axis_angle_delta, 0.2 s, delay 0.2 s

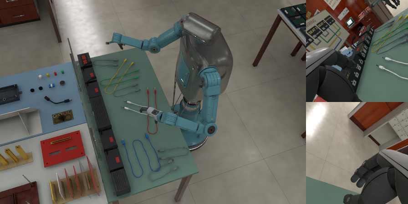R 468 -480 75, -15 4 -99, -32 -95 2, 26, tips 15 26 124, 21 68 125, 4 67 125. L 422 256 182, 19 -22 -96, -61 74 -29, 96, tips 15 12 123, 21 -106 124, 4 -106 125. Base. Camera 686 1150 1795, -16 -52 -84, -97 23 4

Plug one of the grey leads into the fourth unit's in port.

right position: -0.1 -0.1 0.0; rotation: 0.45 -0.89 -0.01 0.1; gripper: 2.6; thumb: 0.0 0.0 0.0; index: 0.0 0.0 0.0; middle: 0.0 0.0 0.0
left position: -0.1 -0.1 0.0; rotation: 0.87 0.28 -0.40 0.1
base: 3.8 6.4 6.0
